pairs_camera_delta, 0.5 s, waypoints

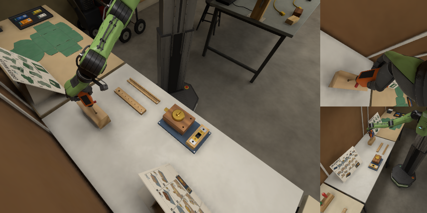R -335 -48 708, -12 23 97, -89 39 -21, 36, tips 15 20 124, 21 71 126, 4 71 125, -12 71 121. Base. Camera 806, 1 -54 -84

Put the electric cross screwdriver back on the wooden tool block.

position x=+2 y=+14 z=+22 rotation rx=-0.2 ry=-2.2 rz=-3.2 grip=-15 thumb thumb_x=+2 thumb_y=+36 thumb_z=-12 index index_x=-1 index_y=-21 index_z=-6 middle middle_x=+0 middle_y=-10 middle_z=-3 ring ring_x=+1 ring_y=-7 ring_z=-2 | base forward=+0 left=+0 turn_left=+0.0
